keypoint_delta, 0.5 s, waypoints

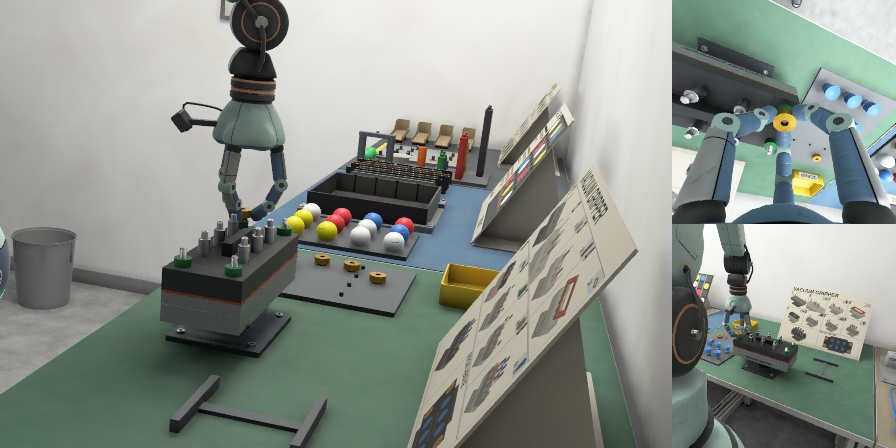R -100 266 1095, 0 100 0, 38 0 92, 20, tips 0 -18 146, 17 8 147, -15 8 146. Base. Camera 401, 3 24 97, 99 -10 0

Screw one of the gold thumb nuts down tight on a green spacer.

R502500501488500537507500463t500515493i480490489m517492491 B500500500
